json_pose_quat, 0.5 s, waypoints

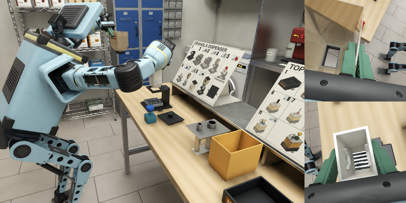R 536 -332 224, 21 64 -74, 95 -30 1, 52. L 619 270 366, 0 -74 -67, -100 -1 1, 3. Base. Camera -206 -1187 542, 59 70 -41, 76 -64 0
{"right": {"position": [0.536, -0.332, 0.224], "rotation": [0.210, -0.753, -0.551, -0.291], "gripper": 0.052}, "left": {"position": [0.619, 0.270, 0.366], "rotation": [0.289, 0.652, -0.640, 0.287], "gripper": 0.003}, "base": [0.000, 0.000, 0.000]}

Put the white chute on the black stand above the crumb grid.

{"right": {"position": [0.538, -0.329, 0.184], "rotation": [0.210, -0.753, -0.551, -0.293], "gripper": 0.042}, "left": {"position": [0.619, 0.269, 0.367], "rotation": [0.288, 0.651, -0.640, 0.289], "gripper": 0.000}}
